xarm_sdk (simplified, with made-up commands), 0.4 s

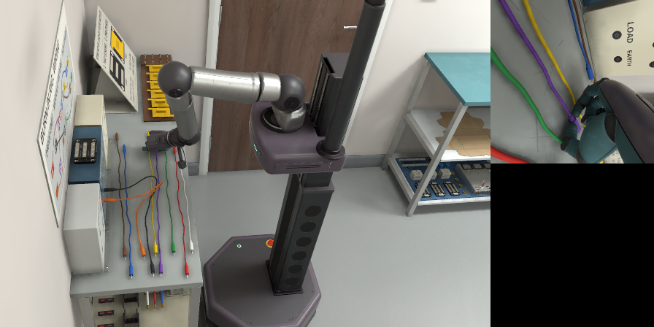R 453 -228 -1, -1 -61 -79, 100 -2 0, 1, tips 18 35 104, 19 59 106, 6 43 72, -10 40 65, -22 39 58. Base. Camera 494 1208 1295, -20 -70 -68, -98 17 11
arm.set_servo_cartesian([452.6, -228.1, -0.7, 179.7, 37.8, 88.6])
arm.set_gripper_position(11)
arm.move_thumb(17.7, 35.0, 104.5)
arm.move_index(18.5, 59.1, 105.7)
arm.move_middle(6.3, 43.3, 72.5)
arm.move_ring(-9.8, 40.4, 64.7)
arm.move_little(-21.6, 39.1, 58.4)
base.move(0.0, 0.0, 0.0)

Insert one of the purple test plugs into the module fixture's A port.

arm.set_servo_cartesian([452.3, -227.8, -3.5, 180.0, 37.8, 88.9])
arm.set_gripper_position(88)
arm.move_thumb(17.7, 29.0, 107.5)
arm.move_index(17.3, 65.8, 110.1)
arm.move_middle(6.4, 43.4, 74.2)
arm.move_ring(-9.7, 40.0, 66.4)
arm.move_little(-21.5, 39.1, 59.2)
base.move(0.1, 0.0, 0.0)
